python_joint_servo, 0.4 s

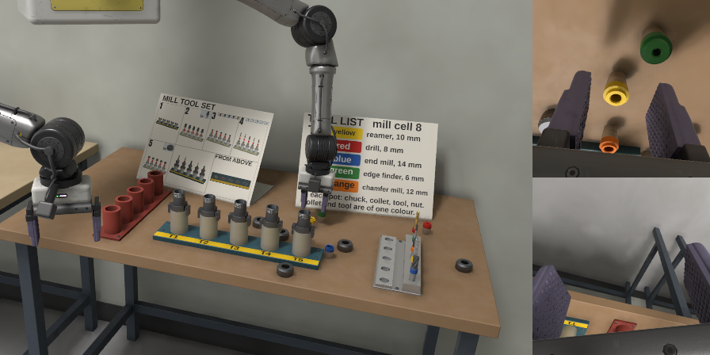R joints 56 36 -90 92 61 -71 75, 481 -180 240, 1 0 -100, -25 -97 0, 94. L joints 39 63 -113 73 78 -19 -21, 255 543 67, 0 0 -100, 71 71 0, 47. Torso joints 700. Base. Camera 1420 -342 736, -79 49 -38, 50 86 6
right.servo_j([0.982, 0.635, -1.575, 1.604, 1.063, -1.242, 1.312])
right.gripper.move(0.094)
left.servo_j([0.689, 1.104, -1.978, 1.272, 1.359, -0.325, -0.371])
left.gripper.move(0.047)
torso.move(0.700)
base.move(0.000, 0.000, 0.000)

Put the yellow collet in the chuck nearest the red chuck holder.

left.servo_j([0.685, 1.063, -1.968, 1.246, 1.307, -0.343, -0.299])
